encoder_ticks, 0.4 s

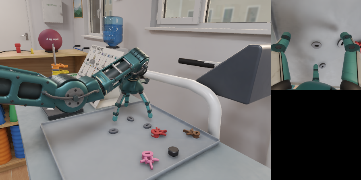R joints -8 62 51 35 -91 125, 672 148 901, 1 1 -100, -34 -94 -1, 148, tips 0 -85 153, 72 42 153, -72 42 153. Torso joints 557. Base. Camera 272 -439 1231, 55 77 -31, 82 -57 4
1956,2754,2626,2446,1014,3472,148,0,-85,153,72,42,153,-72,42,153,557,0,0,2048

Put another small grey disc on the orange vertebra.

1956,2754,2625,2446,1015,3471,139,0,-73,153,66,38,152,-66,38,153,557,0,0,2048
